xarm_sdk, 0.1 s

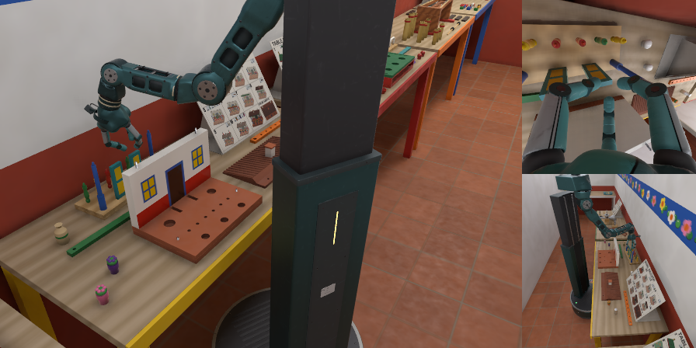R 418 332 167, 22 -34 -92, 0 -94 35, 30, tips 0 -23 152, 20 12 152, -20 12 152. Base. Camera -789 553 774, 74 -42 -53, -49 -87 0
arm.set_servo_cartesian([417.8, 331.9, 167.3, 159.2, -11.8, 4.7])
arm.set_gripper_position(172)
arm.move_thumb(0.0, -23.4, 152.5)
arm.move_index(20.1, 11.6, 152.0)
arm.move_middle(-20.1, 11.6, 152.0)
base.move(0.0, 0.0, 0.0)

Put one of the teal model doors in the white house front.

arm.set_servo_cartesian([416.6, 331.3, 163.4, 157.1, -12.7, 5.1])
arm.set_gripper_position(220)
arm.move_thumb(0.0, -27.4, 152.5)
arm.move_index(24.1, 13.6, 152.0)
arm.move_middle(-24.1, 13.6, 152.0)
